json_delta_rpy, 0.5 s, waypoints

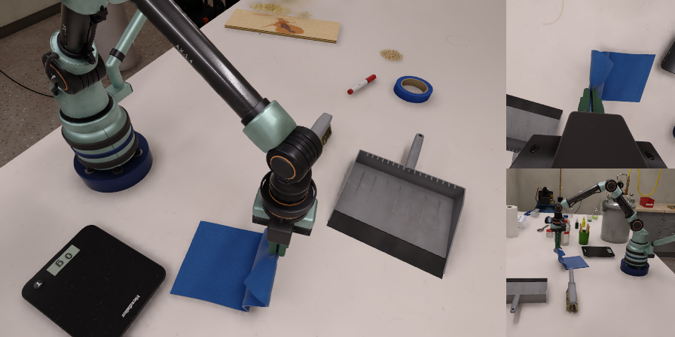R 475 -57 1023, 0 0 -100, -97 -25 0, 3. Camera 539 -267 1494, -30 56 -77, 87 49 1

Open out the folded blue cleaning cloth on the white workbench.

{"arm": {"position": {"x": 63.2, "y": 16.5, "z": -58.1}, "rotation": {"roll": -0.2, "pitch": -0.6, "yaw": -0.1}, "grip": 0.01}}
